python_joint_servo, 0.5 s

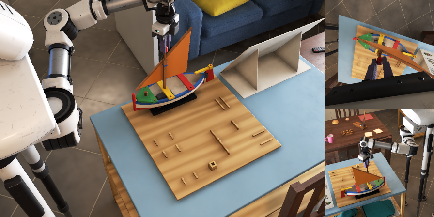R joints -74 107 76 93 -108 -103 -144, 699 211 316, -1 0 -100, 86 50 -1, 17. Torso joints 679. Base. Camera 243 -633 1073, 30 58 -76, 88 -47 -1
arm.servo_j([-1.290, 1.869, 1.331, 1.630, -1.891, -1.796, -2.508])
arm.gripper.move(0.017)
torso.move(0.679)
base.move(0.000, 0.000, 0.000)

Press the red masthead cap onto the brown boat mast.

arm.servo_j([-1.304, 1.861, 1.330, 1.658, -1.885, -1.785, -2.519])
arm.gripper.move(0.008)
